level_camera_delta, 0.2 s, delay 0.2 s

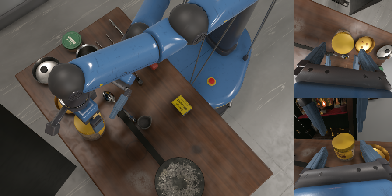R -129 888 308, -52 34 -78, -83 0 55, 94. L -158 852 266, 0 100 0, -74 0 67, 94. Camera 985, 1 94 35, 100 -1 0

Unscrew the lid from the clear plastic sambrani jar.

R499504499 L501503501
